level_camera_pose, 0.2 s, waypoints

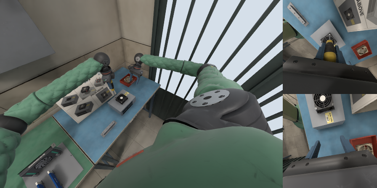R -69 603 649, -26 91 -34, -81 -1 58, 66. L -226 505 497, 1 100 0, -7 0 100, 29. Base. Head -38 50. Camera 767, 0 77 64, 100 0 0
R483651412474591466419499558066 L444626374501600500493500600029 B500500500 E500500

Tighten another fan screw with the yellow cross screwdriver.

L444627374501600500493500600000
